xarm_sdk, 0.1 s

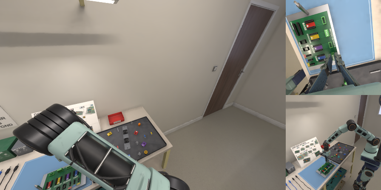R 474 354 52, 1 0 -100, 100 0 1, 11. Base. Camera 1 96 742, 78 -38 -51, -44 -90 0
arm.set_servo_cartesian([473.9, 353.8, 52.5, 179.2, 0.2, 89.9])
arm.set_gripper_position(66)
base.move(0.0, 0.0, 0.0)

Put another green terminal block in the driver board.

arm.set_servo_cartesian([473.9, 354.9, 49.1, 179.2, 0.2, 89.8])
arm.set_gripper_position(0)
base.move(-0.2, -0.1, 0.0)
